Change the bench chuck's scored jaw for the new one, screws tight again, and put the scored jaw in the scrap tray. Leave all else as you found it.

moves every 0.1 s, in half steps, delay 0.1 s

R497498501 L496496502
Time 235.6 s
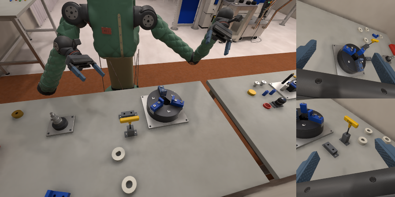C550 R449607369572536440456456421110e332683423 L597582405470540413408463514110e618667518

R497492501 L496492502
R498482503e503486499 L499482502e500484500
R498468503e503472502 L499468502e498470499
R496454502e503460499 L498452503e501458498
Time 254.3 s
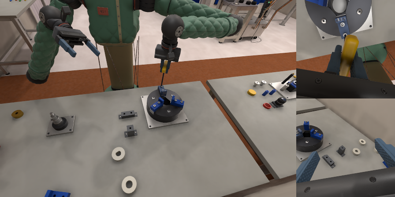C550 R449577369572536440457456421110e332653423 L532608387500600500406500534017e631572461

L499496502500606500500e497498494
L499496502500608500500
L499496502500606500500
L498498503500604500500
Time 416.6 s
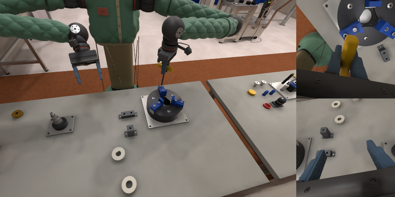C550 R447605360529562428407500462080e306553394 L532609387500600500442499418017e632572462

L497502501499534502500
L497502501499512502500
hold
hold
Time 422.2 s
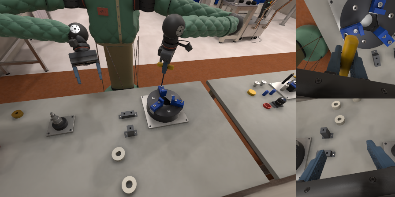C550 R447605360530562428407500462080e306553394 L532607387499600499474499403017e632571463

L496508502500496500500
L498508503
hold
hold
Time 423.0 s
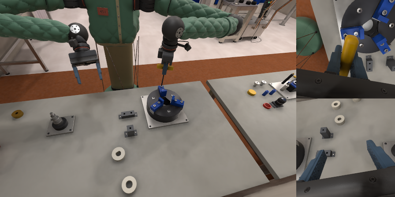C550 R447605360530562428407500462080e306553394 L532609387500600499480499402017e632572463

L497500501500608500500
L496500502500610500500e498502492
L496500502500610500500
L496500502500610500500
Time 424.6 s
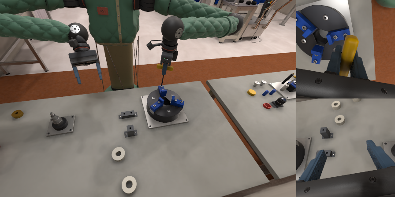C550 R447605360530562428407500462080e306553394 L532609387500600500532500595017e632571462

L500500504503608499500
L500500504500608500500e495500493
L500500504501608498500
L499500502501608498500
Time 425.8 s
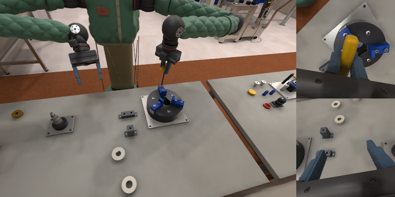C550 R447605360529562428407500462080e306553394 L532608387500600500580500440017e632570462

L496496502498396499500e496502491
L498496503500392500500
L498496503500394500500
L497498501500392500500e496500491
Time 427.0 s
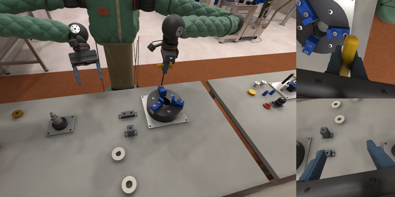C550 R447605360530562428407500462080e306553394 L532607387499600501482499598017e632570462

L499496502500394500500
L497496501500392500500
L497498501501394498500
L497498501501392498500
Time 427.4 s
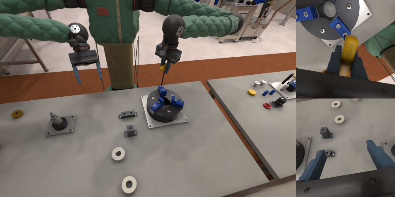C550 R447605360529562428407500462080e306553394 L532608387499600501416499555017e632570462

L497496501498396499500e499498495
L499496502498394499500
L498496503500394500500
L498496503500394500500
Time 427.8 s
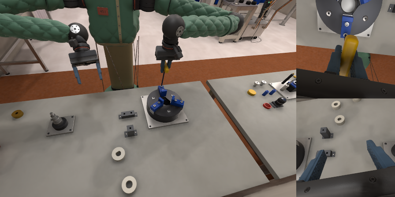C550 R447605360530562428407500462080e306553394 L532608387499600500402499479017e632570463

L497496501500392500500
L497496501500392500500e496500491
L499496502500394500500
L499496502500402500500
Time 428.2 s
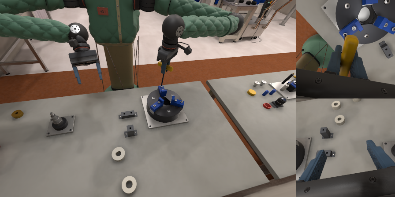C550 R447605360529562428407500462080e306553394 L532607387499600499448499414017e632570462

L498502503500438500500
L497504501
L497506501
L497508501500500500500
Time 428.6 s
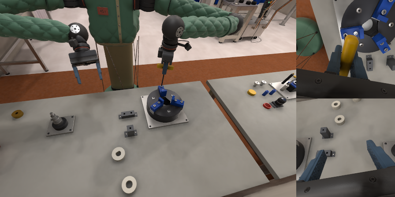C550 R447605360530562428407500462080e306553394 L532608387500600499483499401017e632571463

hold
hold
L498500503500546500500
L498500503500592500500e499498495
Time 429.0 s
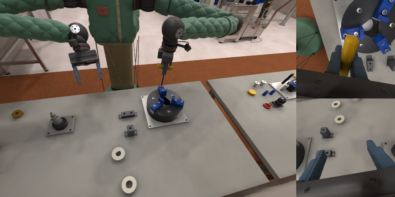C550 R447605360530562428407500462080e306553394 L532609387500600500479499402017e632571463

L498500503500608500500
L496500502500610500500
L496500502500610500500
L498500503500610500500e499500495
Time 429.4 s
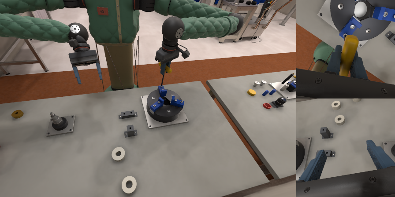C550 R447605360529562428407500462080e306553394 L532609387500600500416499446017e632571463

L498500503500610500500
L498502503500610500500
L498502503500610500500
L498502503502612501500e494502490
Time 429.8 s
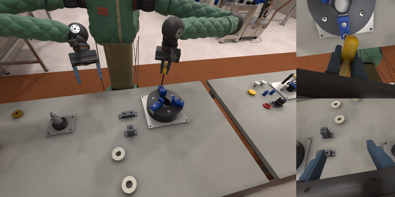C550 R447605360530562428407500462080e306553394 L532609387499600500403500525017e632570463

L498502503502608501500
L498502503500610500500
L497502505500612500500
L498502503501612498500e494502487
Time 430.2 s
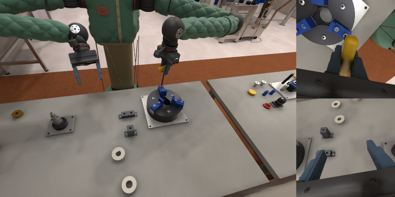C550 R447605360530562428407500462080e306553394 L532609387499600500452500588017e632570463

L498502503503610499500
L498502503503608499500
L500502504500608500500
L500502504502610501500e497500494
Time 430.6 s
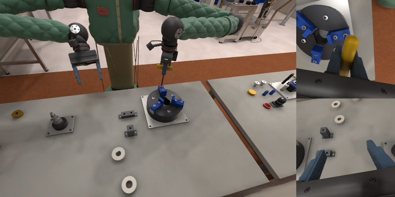C550 R447605360530562428407500462080e306553394 L532609387500600500531500595017e632570462

L500502504501610498500
L498502503501610498500
L499502502501610498500
L499502502501610498500e498498492
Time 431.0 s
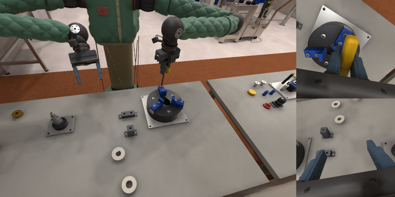C550 R447605360530562428407500462080e306553394 L532609387500600500591500541017e632570463

L501502503501608498500
L501502503501610498500
L499502502501612498500
L499500502501602498500
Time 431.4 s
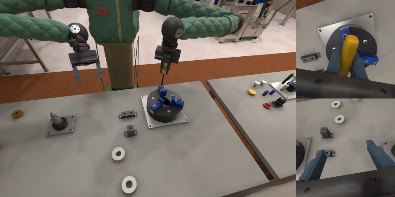C550 R447605360530562428407500462080e306553394 L532609387500600500593500463017e632569463

L498492503
L500486504498502499500
L500484504498448499500e499494495
L498490503501412498500e495496488
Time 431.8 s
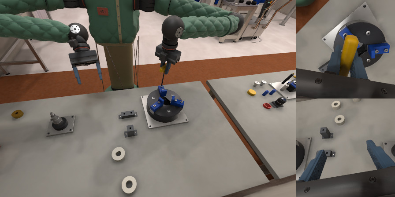C550 R447605360530562428407500462080e306553394 L532608387500600499580500441017e632570463

L496494502501396498500e493502484
L497498501500394500500
L497498501500394500500
L498496503500392500500e499500495
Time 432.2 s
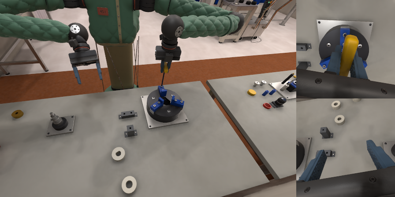C550 R447605360530562428407500462080e306553394 L532608387501600500599499514017e632569462

L498496503500394500500
L496496502500392500500
L496498502500394500500
L497496501500392500500e499502495
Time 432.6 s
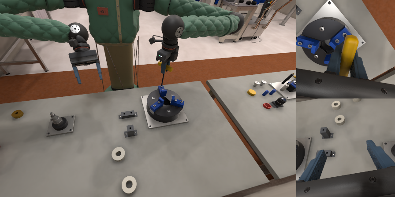C550 R447605360530562428407500462080e306553394 L532608388500600501558499581017e632569462

L497496501500394500500
L497496501500394500500
L496496502500396500500
L498496503500392500500e495498493
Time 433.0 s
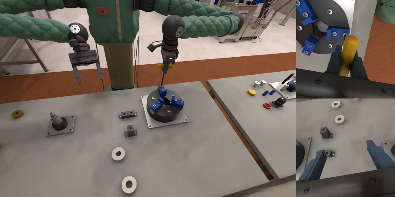C550 R447605360529562428407500462080e306553394 L532608387499600501483499598017e632569462

L498498503501392498500
L497496501498392499500
L497496501498394499500
L499496502500394500500
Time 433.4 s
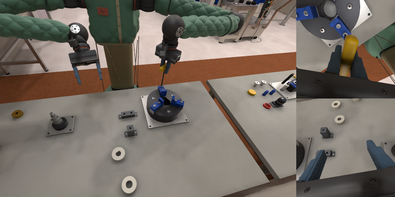C550 R447605360530562428407500462080e306553394 L532608387499600500417499555017e632569462

L499496502500394500500e497500494
L497498501500392500500
L496496502500394500500
L498496503501394498500
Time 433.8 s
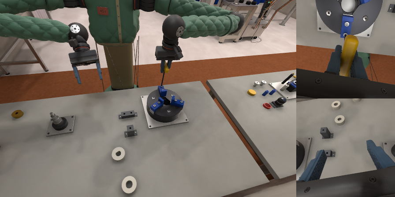C550 R447605360530562428407500462080e306553394 L532608387499600499402499478017e632569463

L499496502501392498500e498502492
L497498501500392500500
L497496501500394500500
L499498502500402500500e496500491
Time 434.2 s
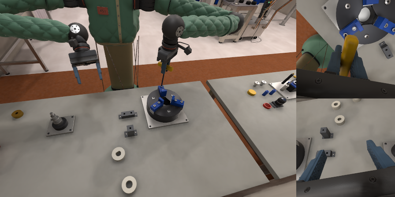C550 R447605360530562428407500462080e306552394 L532608387500600499448499415017e632569463

L499500502500438500500
L498504503500478500500
L496506502
L499508502
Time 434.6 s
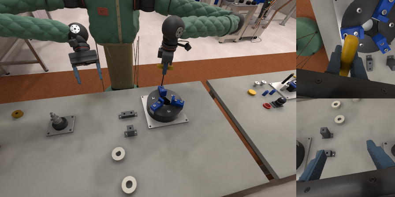C550 R447605360530562428407500462080e306553394 L532609387500600499484499401017e632569463

hold
hold
L496502502500546500500
L496502502500592500500
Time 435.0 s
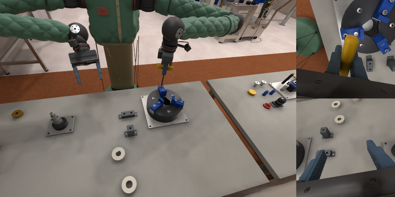C550 R447605360530562428407500462080e306553394 L532610387499600499480499402017e632569463

L496502502500608500500
L496502502500610500500e499504495
L496502502500610500500
L498502503500612500500
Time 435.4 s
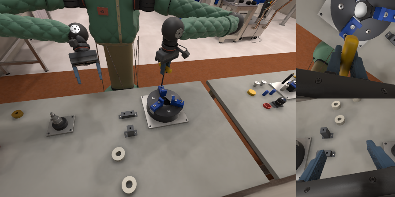C550 R447605360530562428407500462080e306553394 L532610387500600499416500446017e632570463

L498502503500610500500e497502494
L498502503502610501500
L498502503502608501500
L497502505502608501500
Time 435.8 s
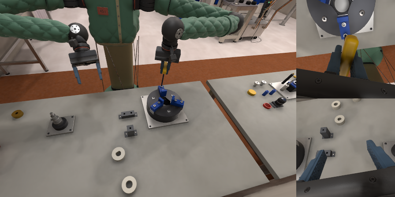C550 R447605360530562428407500462080e306553394 L532610387500600500403500525017e632569463

L497502505500610500500e494500490
L497502505502612501500
L498502503502612501500
L498502503503610499500
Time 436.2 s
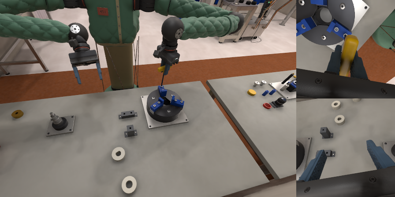C550 R447605360530562428407500462080e306553394 L532610387500600500452500588017e632569463

L498502503503610499500e494502487
L498502503502610501500
L500502504502610501500
L498502503501610498500
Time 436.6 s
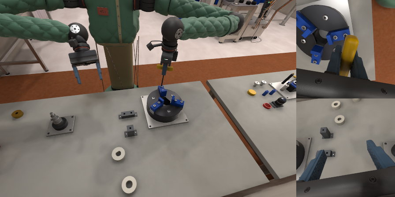C550 R447605360530562428407500462080e306553394 L532610387500600500532500595017e632569462

L498502503501610498500e498500492
L498502503503612499500
L500502504503610499500
L498502503501608498500
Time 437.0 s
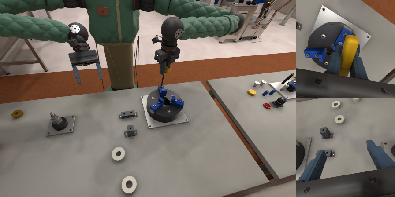C550 R447605360530562428407500462080e306553394 L532610387501600500591500542017e632569462

L498502503500610500500e497502494
L498502503501610498500
L499502502501612498500
L499500502503604499500
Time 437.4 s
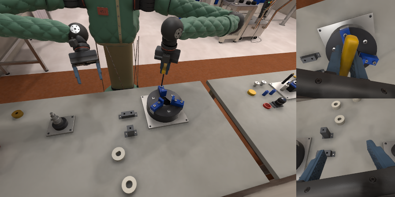C550 R447605360530562428407500462080e306553394 L532610387501600499593499463017e632569462

L499492502
L498486503500500500500e496492491
L498484503500448500500
L498490503500412500500
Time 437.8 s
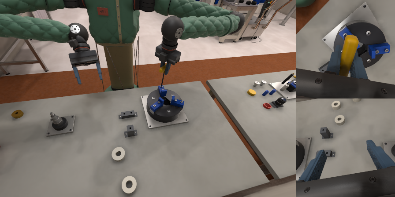C550 R447605360529562428407500462080e306553394 L532609387500600500581500441017e632568462

L498496503501396498500
L498498503501394498500
L497498501500394500500e499502495
L497496501498396499500
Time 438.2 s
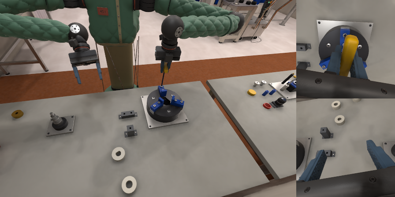C550 R447605360530562428407500462080e306553394 L532608388501600501599499514017e632569462

L496496502498394499500
L496498502500394500500e496502491
L498496503500390500500
L498494503500394500500
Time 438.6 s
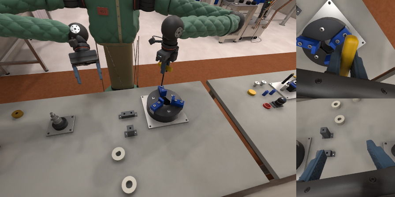C550 R447605360530562428407500462080e306553394 L532608388501600501559499581017e632568462

L496496502500394500500
L497498501500394500500e499500495
L497496501500394500500
L497496501500392500500
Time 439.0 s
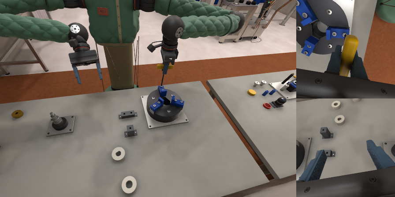C550 R447605360529562428407500462080e306553394 L532608388500600501483499599017e632568462

L496498502500392500500
L499496502500392500500
L499496502501392498500e496500491
L499496502501392498500
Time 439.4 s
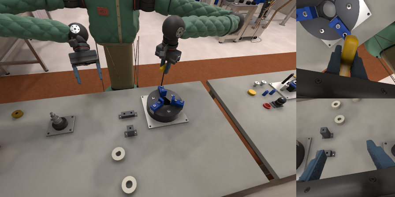C550 R447605360530562428407500462080e306553394 L532608387499600501417499555017e632569463

L497496501498394499500
L496496502498394499500
L498498503500396500500e495502493
L499496502500392500500
